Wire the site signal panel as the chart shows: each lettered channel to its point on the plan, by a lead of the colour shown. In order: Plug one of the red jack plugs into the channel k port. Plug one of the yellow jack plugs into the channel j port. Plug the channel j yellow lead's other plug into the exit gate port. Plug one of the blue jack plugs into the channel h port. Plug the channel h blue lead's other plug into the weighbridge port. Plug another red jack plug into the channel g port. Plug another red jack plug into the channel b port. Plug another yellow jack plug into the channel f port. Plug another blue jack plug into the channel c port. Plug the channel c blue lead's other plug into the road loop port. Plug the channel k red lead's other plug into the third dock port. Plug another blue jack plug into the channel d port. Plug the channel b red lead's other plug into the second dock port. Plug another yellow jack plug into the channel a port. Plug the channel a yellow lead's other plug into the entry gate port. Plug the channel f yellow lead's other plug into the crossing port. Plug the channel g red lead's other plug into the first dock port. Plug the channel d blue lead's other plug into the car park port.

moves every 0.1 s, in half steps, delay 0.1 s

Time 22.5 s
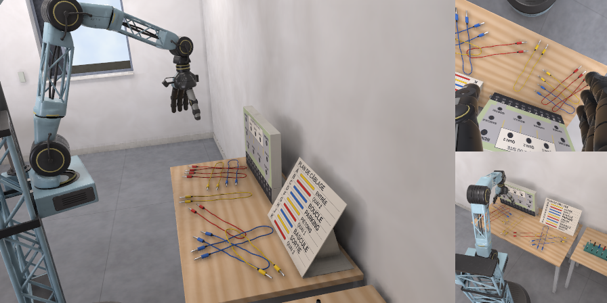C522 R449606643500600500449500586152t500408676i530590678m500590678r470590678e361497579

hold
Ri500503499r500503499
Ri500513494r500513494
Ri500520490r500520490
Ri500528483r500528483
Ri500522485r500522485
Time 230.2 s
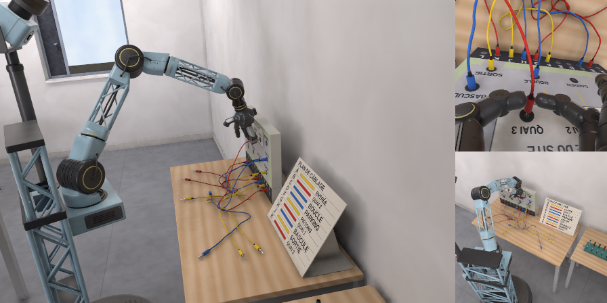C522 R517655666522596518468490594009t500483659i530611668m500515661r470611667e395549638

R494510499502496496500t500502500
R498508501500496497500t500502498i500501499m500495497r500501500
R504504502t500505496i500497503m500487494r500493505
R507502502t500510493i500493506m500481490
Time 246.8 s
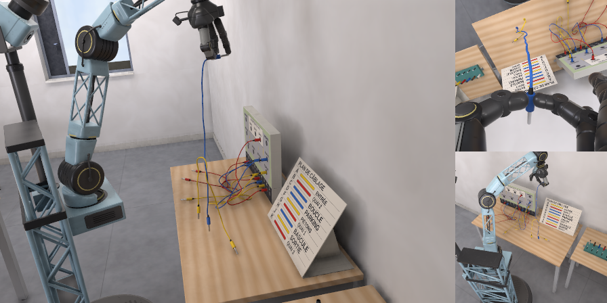C522 R486540561515599507518490598005t500484658i530595676m500513661r470595676e380525593

hold
hold
hold
hold
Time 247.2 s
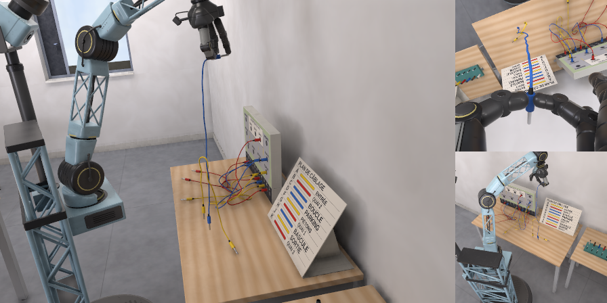C522 R486540561515599507518490598005t500484658i530595676m500513661r470595676e380525593

hold
hold
hold
hold
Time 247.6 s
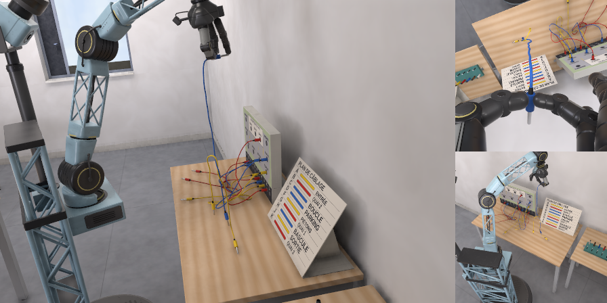C522 R486540561515599507518490598005t500484658i530595676m500513661r470595676e380525593

hold
hold
hold
hold
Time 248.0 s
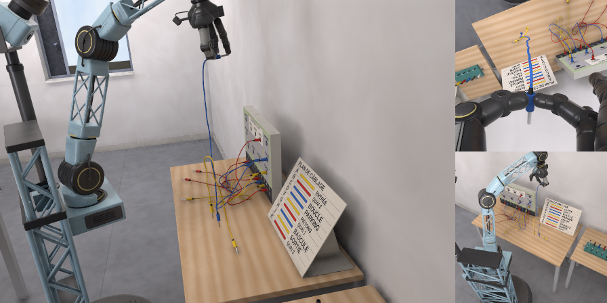C522 R486540561515599507518490598005t500484658i530595676m500513661r470595676e380525593

hold
hold
hold
hold
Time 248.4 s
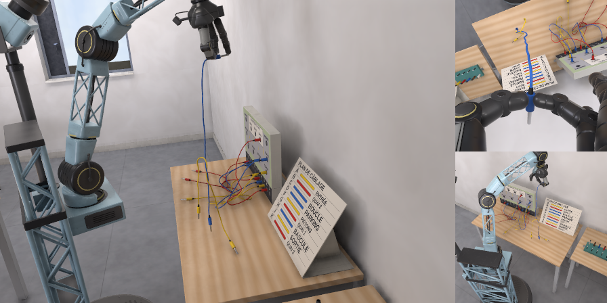C522 R486540561515599507518490598005t500484658i530595676m500513661r470595676e380525593

Rm500478485r500499500
hold
hold
hold
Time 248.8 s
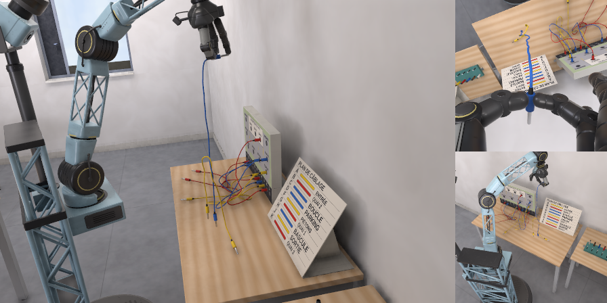C522 R486540561515599507518490598005t500484658i530595676m500513661r470594676e380525593

hold
hold
hold
hold
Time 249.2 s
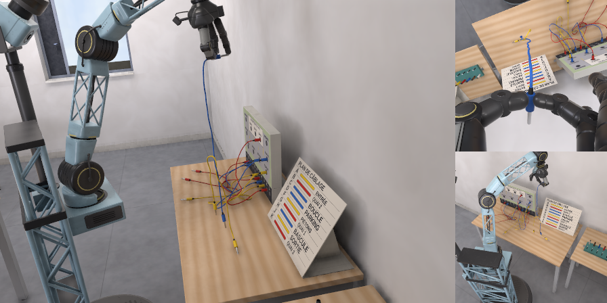C522 R486540561515599507518490598005t500484658i530595676m500513661r470594676e380525593

hold
hold
hold
hold
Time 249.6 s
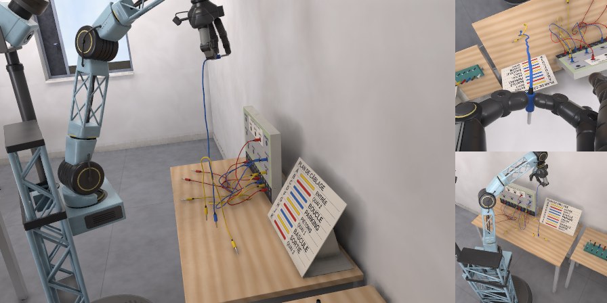C522 R486540561515599507518490598005t500484658i530595676m500513661r470594676e380525593

hold
hold
hold
hold
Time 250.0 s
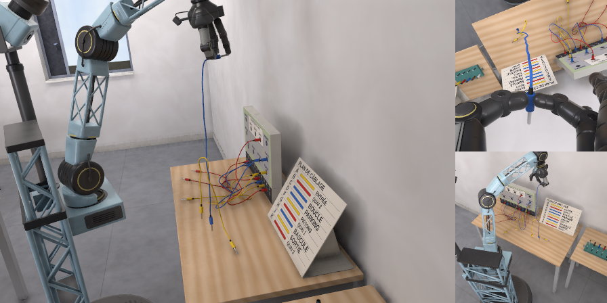C522 R486540561515599507518490598005t500484658i530595676m500513661r470594676e380525593

hold
hold
hold
hold
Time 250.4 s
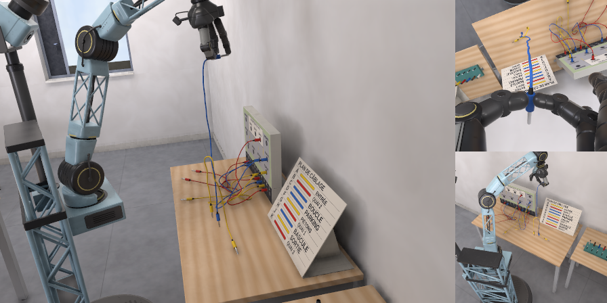C522 R486540561515599507518490598005t500484658i530595676m500513661r470594676e380525593

hold
hold
hold
hold
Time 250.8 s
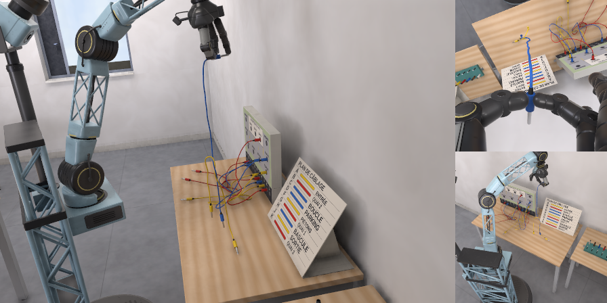C522 R486540561515599507518490598005t500484658i530595676m500513661r470594676e380525593

hold
hold
hold
hold
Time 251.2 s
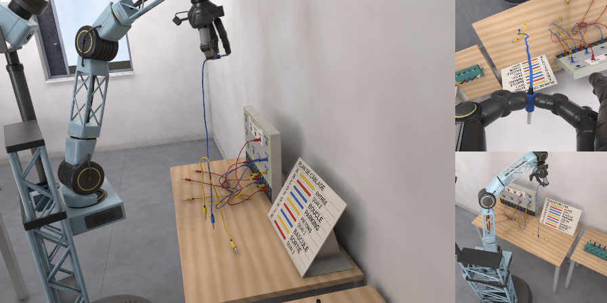C522 R486540561515599507518490598005t500484658i530595676m500513661r470594676e380525593

hold
hold
hold
hold
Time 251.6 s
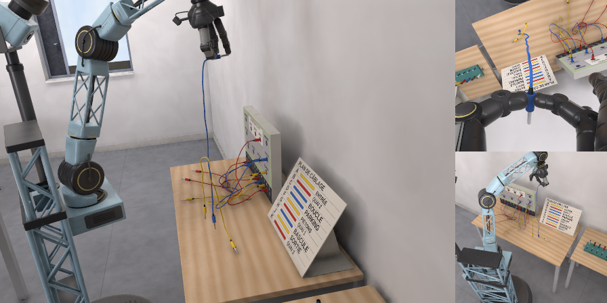C522 R486540561515599507518490598005t500484658i530595676m500513661r470594676e380525593

hold
hold
hold
hold
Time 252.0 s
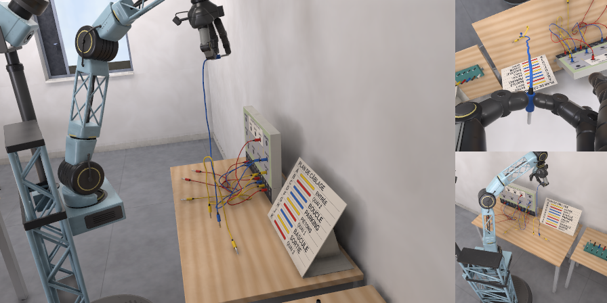C522 R486540561515599507518490598005t500484658i530595676m500513661r470594676e380525593

hold
hold
hold
hold
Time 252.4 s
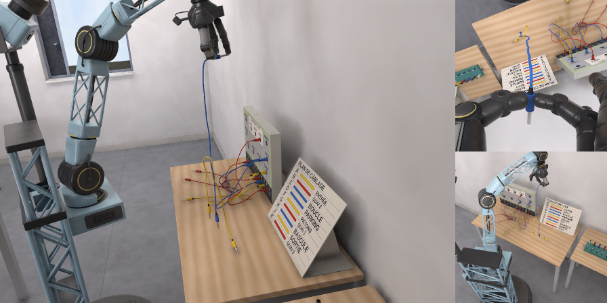C522 R486540561515599507518490598005t500484658i530595676m500513661r470594676e380525593

hold
hold
hold
hold
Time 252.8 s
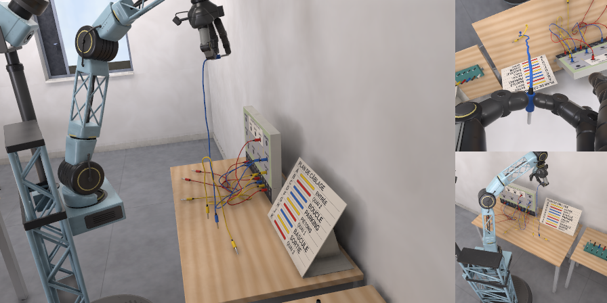C522 R486540561515599507518490598005t500484658i530595676m500513661r470594676e380525593

hold
hold
hold
hold
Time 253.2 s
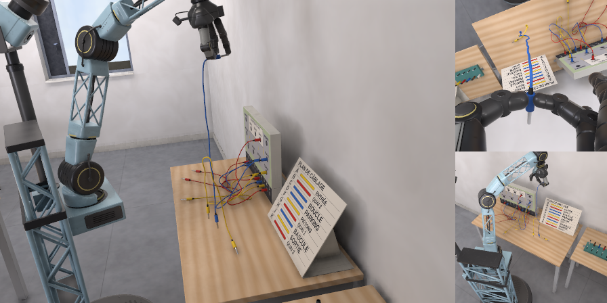C522 R486540561515599507518490598005t500484658i530595676m500513661r470594676e380525593

hold
hold
Re494498489
Re490494480
Re489494476
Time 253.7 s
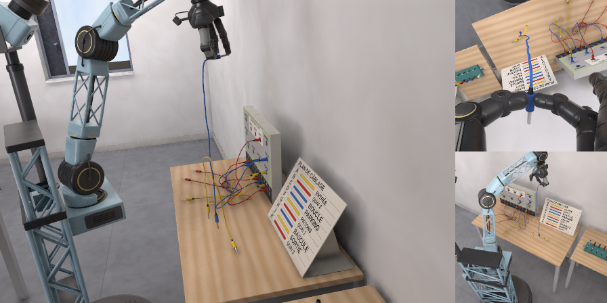C522 R487540561515599507518490598005t500484658i530595676m500513661r470594676e380525592

Re490494477
hold
Re491496479
hold
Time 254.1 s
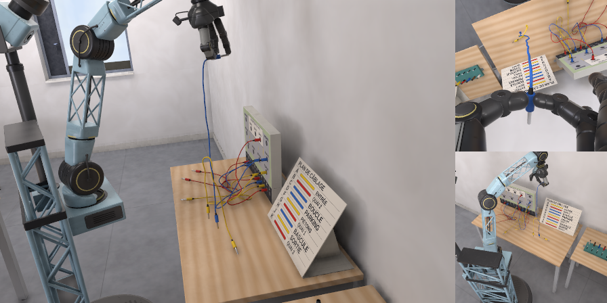C522 R486540561515599507518490598005t500484658i530595676m500513661r470594676e378524588

Re490496477
hold
Re492496481
hold
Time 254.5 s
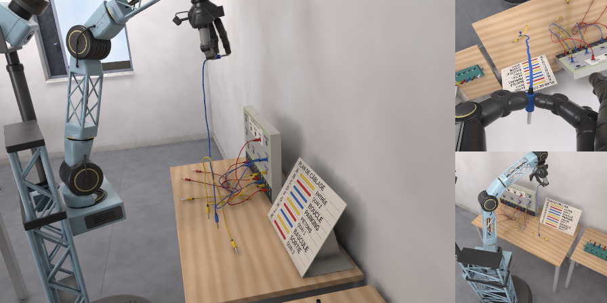C522 R486540561515599507518490598005t500484658i530595676m500513661r470594676e376523584

Re494496482
hold
Re495498484
hold
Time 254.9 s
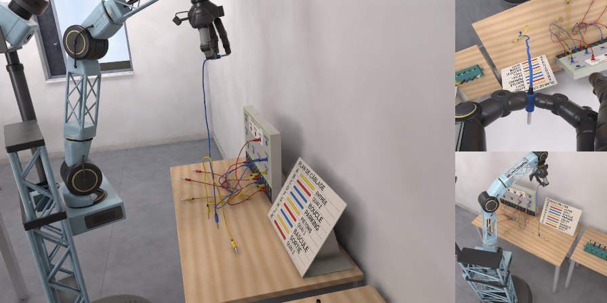C522 R486540561515599507518490598005t500484658i530595676m500513661r470594676e375523581

Re496498485
hold
Re496498485
hold
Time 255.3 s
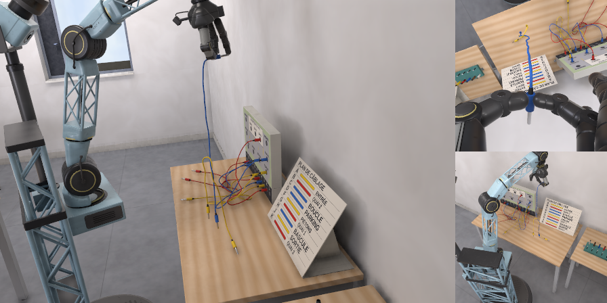C522 R486540561515599507518490598005t500484658i530595676m500513661r470594676e374522579

hold
Re499500488
hold
hold
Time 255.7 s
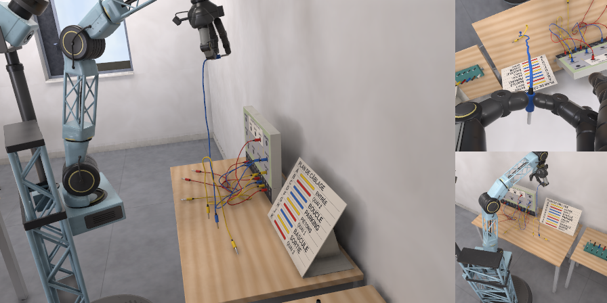C522 R486540561515599507518490598005t500484658i530595676m500513661r470594676e374522577

Re497500490
hold
hold
Re497500490
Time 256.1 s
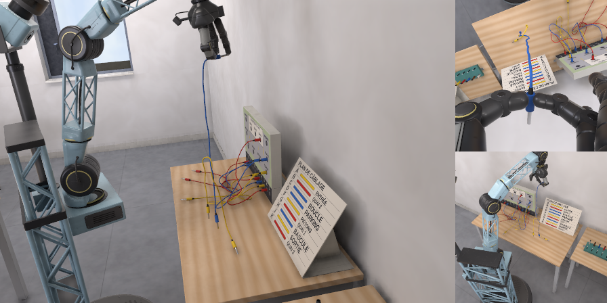C522 R486540561515599507518490598005t500484658i530595676m500513661r470594676e373522575

hold
hold
Re497500490
hold
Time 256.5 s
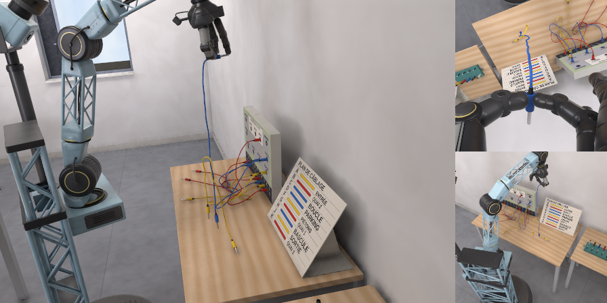C522 R486540561515599507518490598005t500484658i530595676m500513661r470594676e373522574

hold
Re500500490
hold
hold
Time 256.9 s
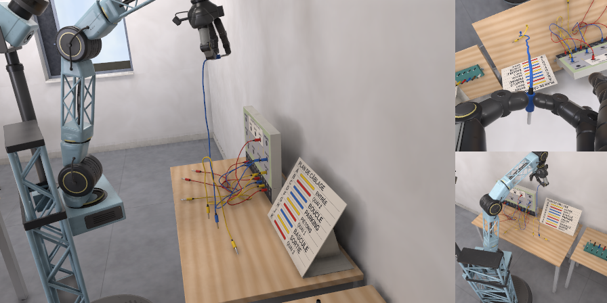C522 R486540561515599507518490598005t500484658i530595676m500513661r470594676e373522572

Re498500491
hold
hold
Re500500490
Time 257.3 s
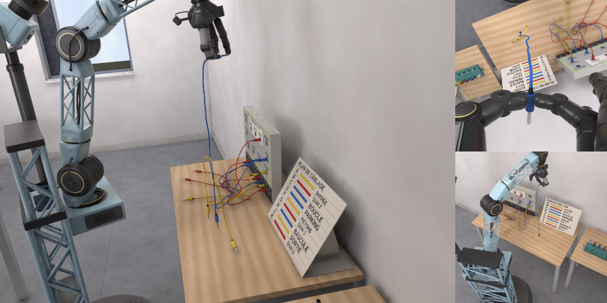C522 R486540561515599507518490598005t500484658i530595676m500513661r470594676e373522570

hold
hold
Rt500512493m500478484e500500490
hold
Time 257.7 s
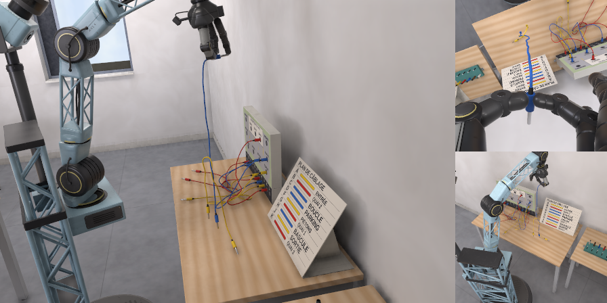C522 R486540561515599507518490598005t500484658i530595676m500513661r470594676e372522569

hold
R500466497e517506486
R500432497
R501412494
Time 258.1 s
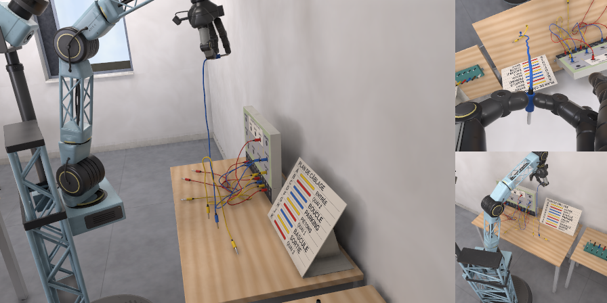C522 R486538561515599507518490598005t500484659i530595676m500513661r470594676e373522567

R501426502
R501484512
R497548515
R494584518
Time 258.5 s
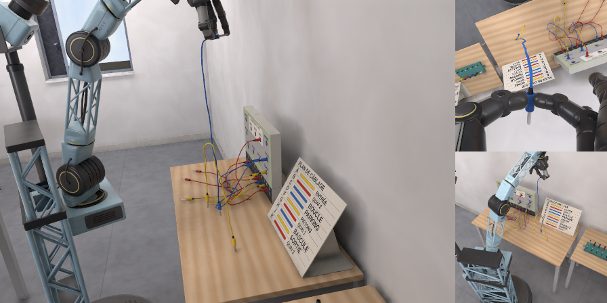C522 R487525561516598507518490598005t500484659i530595676m500513661r470594676e382525564

R495590519
R498590517
R497566512
R497530505
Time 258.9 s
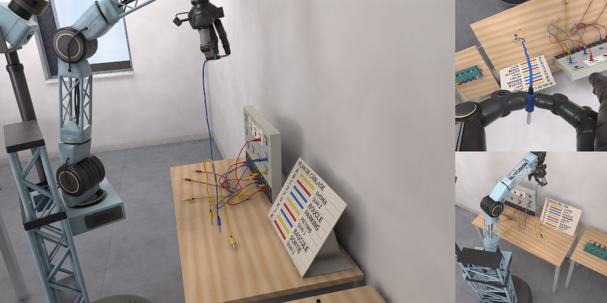C522 R486543565515599507518490598005t500484659i530595676m500513661r470594676e370522568

R501484494
R505444483
R507418477
R506410475
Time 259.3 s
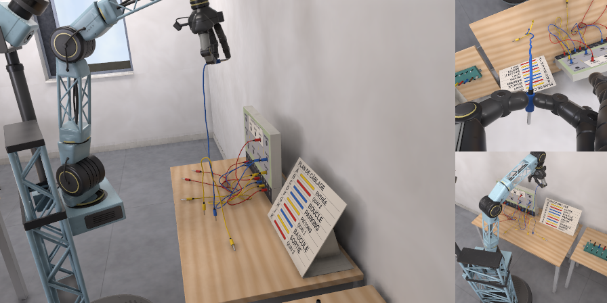C522 R486542564515599507518490598005t500484659i530595676m500513661r470594676e370522568

R507410474
R506416475500500500500
R505448483
R501484494
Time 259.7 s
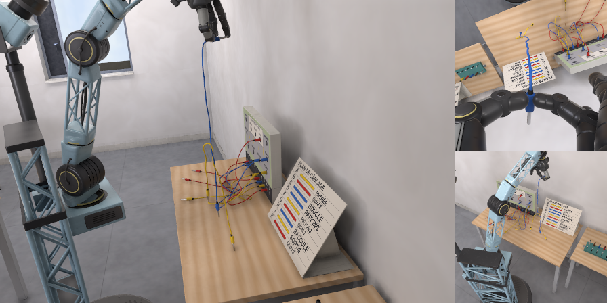C522 R487524559516598507518490598005t500484659i530595676m500513661r470594676e384525564

R497530510
R497566522
R497590528
R498596530
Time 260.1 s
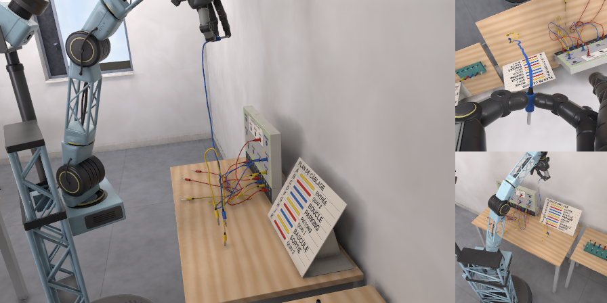C522 R487528560516599507518490598005t500484659i530595676m500513661r470594676e381524565

R497596528
R497570522
R497532512
R501486494
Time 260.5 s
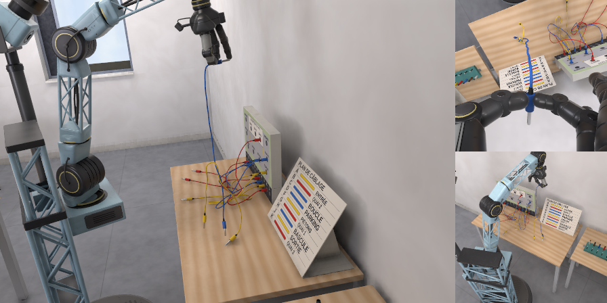C522 R487546565515599507518490598005t500484659i530595676m500513661r470594676e370521569

R502446480
R503422472
R507416469e562516472
R507416469
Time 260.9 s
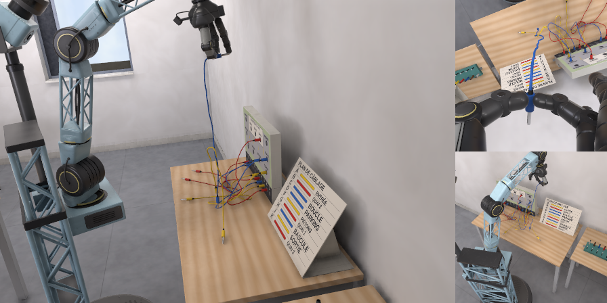C522 R487538563516598507518490598005t500484659i530595676m500513661r470594676e374522567

R505418468
R502444480
hold
R499524508
